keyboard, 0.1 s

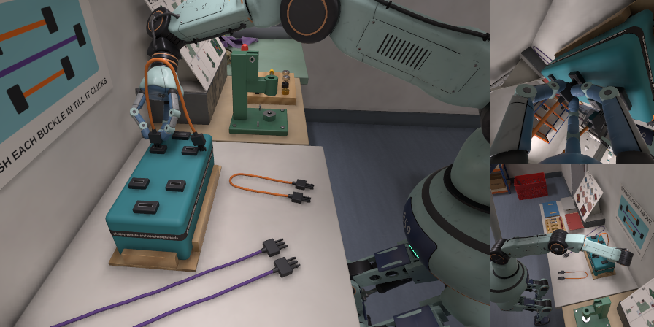R -194 346 560, -6 69 -72, 92 31 23, 16, tips 0 -20 145, 6 3 140, -17 13 145. Base. Camera 499, 0 61 80, 100 0 0

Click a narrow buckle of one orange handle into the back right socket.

> f2 w1 i2 l1 x15 middle -2 -1 1
